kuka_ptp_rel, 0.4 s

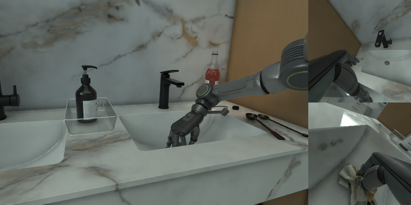R joints 2 47 54 92 -69 -96, 419 -629 712, -3 2 -100, 58 82 0, 0, tips 17 46 148, 26 60 150, 5 60 148, -15 57 145, -33 105 130. L joints 63 -18 89 -20 -113 17, 707 -61 1214, 0 0 -100, -100 0 0, 114, tips 18 13 147, 25 -124 148, 5 -124 149, -15 -125 145, -33 -123 122. Torso joints 842. Camera 259 51 1085, 39 -89 -25, -91 -41 4

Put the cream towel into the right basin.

R: GRIP(49.2)
R: SET_thumb({thumb_x -4.7, thumb_y -69.5, thumb_z 19.1})
R: SET_index({index_x 3.3, index_y 59.4, index_z 11.0})
R: SET_middle({middle_x -0.9, middle_y 45.8, middle_z 7.0})
R: SET_ring({ring_x -1.1, ring_y 43.0, ring_z 2.0})
R: SET_little({little_x -0.8, little_y -2.5, little_z 0.1})
